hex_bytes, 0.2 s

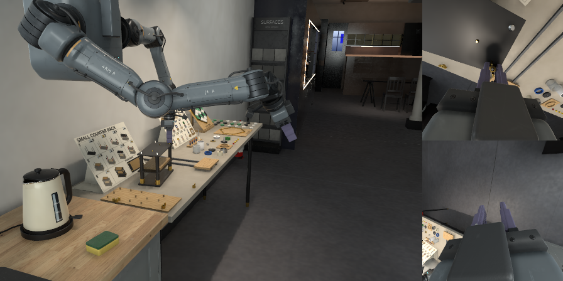R 271 276 1111, 51 81 29, 2 33 -95, 33. L -226 508 1849, 0 100 0, -2 0 100, 15. Base. Camera 690, 0 26 96, 100 -2 0

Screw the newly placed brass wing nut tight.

800800800800800800A538008008008008008009D9800800800
